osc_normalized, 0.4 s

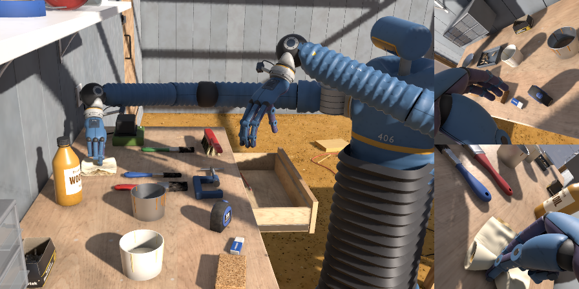R 850 -707 174, 2 1 -100, 61 80 2, 0, tips 16 28 144, 15 45 140, 6 37 76, -9 33 62. L 741 -139 386, 0 0 -100, -100 0 0, 116, tips 15 27 139, 23 -111 142, 6 -111 142, -10 -112 137. Camera 1622 431 742, -73 -59 -35, -64 77 3

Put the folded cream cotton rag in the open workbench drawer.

[0.008, 0.012, 0.074, 0.019, -0.008, 0.014, 1.00, 0.001, 0.010, -0.001, -0.001, -0.007, -0.004, -0.001, 0.003, -0.010, 0.000, 0.006, -0.017, 0.000, -0.001, 0.000, 0.000, 0.000, 0.000, -1.00, 0.000, 0.000, 0.000, 0.000, 0.000, 0.000, 0.000, 0.000, 0.000, 0.000, 0.000, 0.000]
